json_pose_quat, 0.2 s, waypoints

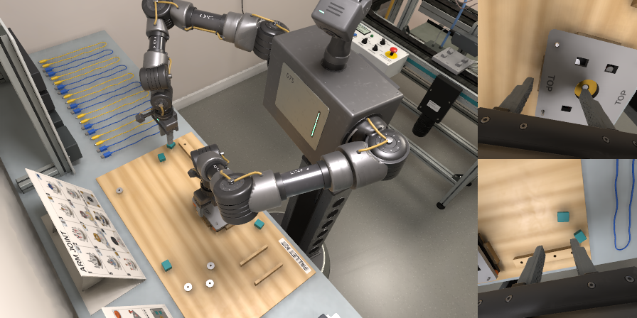R 420 -353 157, 0 0 -100, 14 -99 0, 42. L 388 -48 73, 0 0 -100, -99 -13 0, 76. Base. Camera 715 571 1250, -35 -51 -79, -87 49 7
{"right": {"position": [0.420, -0.353, 0.157], "rotation": [0.002, 0.998, 0.070, 0.002], "gripper": 0.042}, "left": {"position": [0.388, -0.048, 0.073], "rotation": [0.000, -0.753, 0.658, -0.001], "gripper": 0.076}, "base": [0.000, 0.000, 0.000]}

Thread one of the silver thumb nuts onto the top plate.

{"right": {"rotation": [0.002, 0.998, 0.070, 0.003]}, "left": {"position": [0.407, -0.014, 0.092], "gripper": 0.066}}
